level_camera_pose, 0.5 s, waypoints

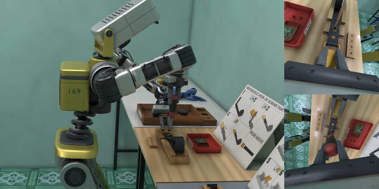R 173 511 1809, 0 100 0, 82 0 57, 28. L 158 675 1898, 12 64 -76, -99 0 -16, 22. Base. Camera 1528, 2 26 97, 100 -6 0
R543628702500600500582500557028 L540669724512564424401500484022 B500500500

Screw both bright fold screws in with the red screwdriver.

R543627702500600500591500541018 L539669725512564424401499484022
